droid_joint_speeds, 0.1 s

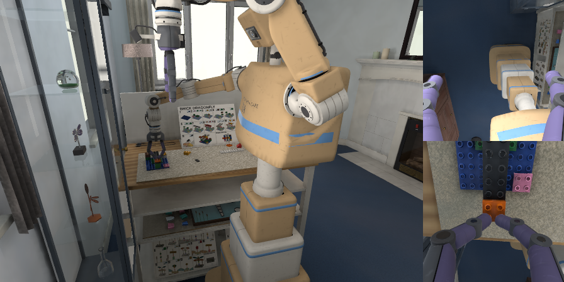R joints 74 43 -86 54 -76 -6 -81, 448 -439 99, 1 0 -100, -100 -4 -1, 3, tips 0 -10 146, 0 10 146. L joints 154 -5 -144 65 -83 77 -139, 397 182 545, 4 0 -100, 0 -100 0, 126, tips 0 75 146, 0 -74 147. Torso joints 582. Base. Camera 440 797 641, -22 -91 -35, -97 24 -1

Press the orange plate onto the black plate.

[-0.04, -0.07, -0.04, -0.15, 0.08, 0.03, -0.08, 0.97, 0.000, 0.000, 0.000, 0.000, 0.000, 0.000, 0.01, -0.01, 0.00, 0.00, 0.00, 0.01, 0.00, 0.00, 0.000, 0.000, 0.000, 0.000, 0.000, 0.000, 0.000, 0.000, 0.000, 0.00]
